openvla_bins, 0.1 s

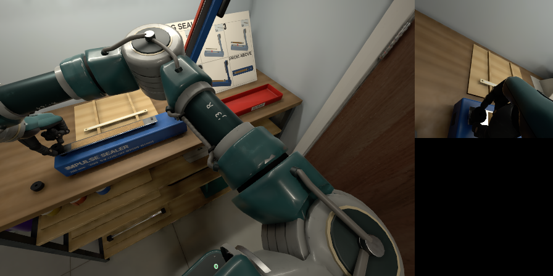R -418 23 465, -1 65 76, -15 -75 64, 14, tips 15 27 124, 15 69 125, 7 44 66, -10 41 59, -22 41 53. Base. Camera 471, 0 -64 -76

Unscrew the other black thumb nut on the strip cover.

128 128 128 128 147 150 9 129 133 127 128 124 127 128 128 126 128 128 127 128 128 127 128 128 128
